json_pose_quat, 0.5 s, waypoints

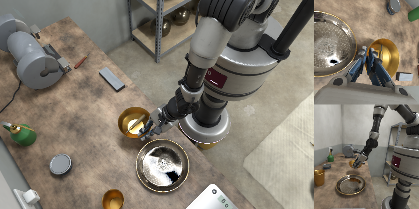R 533 10 107, 48 -26 -84, 1 -95 30, 9. Camera 751 290 974, -34 -35 -87, -76 65 3
{"arm": {"position": [0.533, 0.010, 0.107], "rotation": [0.146, 0.958, 0.041, 0.245], "gripper": 0.009}}

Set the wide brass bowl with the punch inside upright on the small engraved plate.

{"arm": {"position": [0.516, 0.162, 0.101], "rotation": [0.096, 0.930, 0.234, 0.267], "gripper": 0.000}}
